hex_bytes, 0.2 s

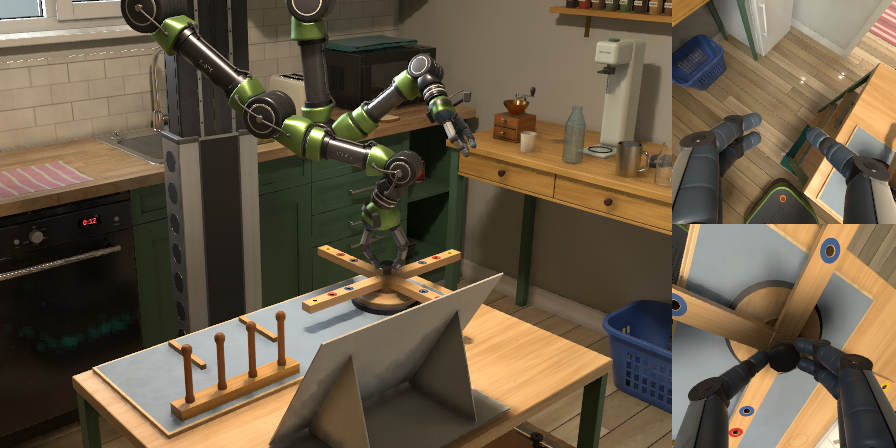R 122 739 1782, 15 99 -6, 94 -16 -30, 27, tips 0 -24 145, 12 19 146, -12 21 146. L 341 534 2066, 55 82 -17, -30 0 -95, 49, tips 0 34 145, 12 -33 147, -12 -32 146. Base. Camera 847, 0 34 94, 100 0 0

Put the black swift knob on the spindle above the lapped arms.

7FC80180D80472BD1FE738008008008008008008008008008008008008008008009BE800800800800800800800800800800800800
